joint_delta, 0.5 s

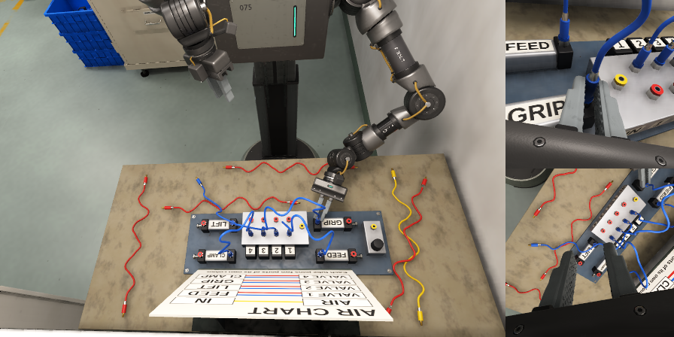R joints 146 25 -115 122 -49 34 -129, 420 -108 497, 11 20 -97, 57 79 23, 30. L joints 48 38 -104 96 35 -34 -119, 593 155 81, 85 -36 -39, -40 -92 0, 12. Torso joints 887. Base. Camera 948 51 1048, -49 -12 -87, -5 99 -11

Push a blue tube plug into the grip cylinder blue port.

R500500499498500501498500 L500499501497489499506488 B500500500
